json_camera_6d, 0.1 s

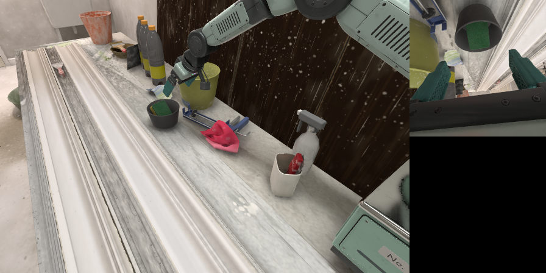R -97 -178 814, -44 39 81, -66 47 -58, 94. Camera 1288, 0 -77 -63
{"arm": {"position": [-0.097, -0.178, 0.814], "rotation": [0.613, 0.789, -0.051, -0.660, 0.475, -0.583], "gripper": 0.094}}

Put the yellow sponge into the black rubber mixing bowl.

{"arm": {"position": [-0.086, -0.181, 0.799], "rotation": [0.642, 0.759, -0.108, -0.660, 0.475, -0.583], "gripper": 0.094}}
